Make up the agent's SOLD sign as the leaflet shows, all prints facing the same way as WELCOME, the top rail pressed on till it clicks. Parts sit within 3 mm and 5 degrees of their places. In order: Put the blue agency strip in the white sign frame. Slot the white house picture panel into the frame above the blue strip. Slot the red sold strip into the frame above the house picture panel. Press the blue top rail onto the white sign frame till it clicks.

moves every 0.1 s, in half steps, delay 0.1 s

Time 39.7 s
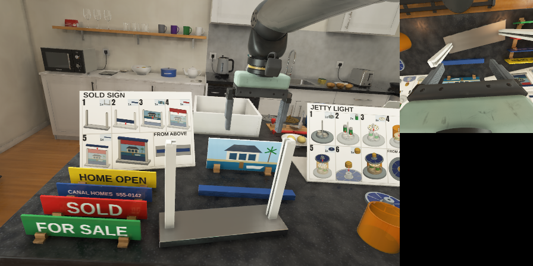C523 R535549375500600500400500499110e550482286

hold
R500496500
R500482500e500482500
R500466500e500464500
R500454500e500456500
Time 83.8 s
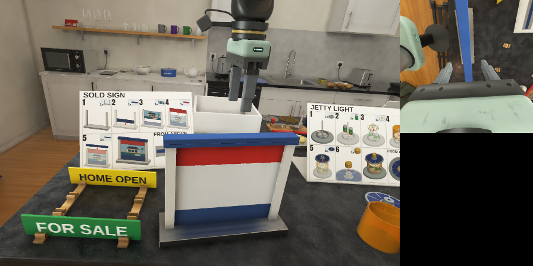C523 R524533369500600500483500598070e547461282

done
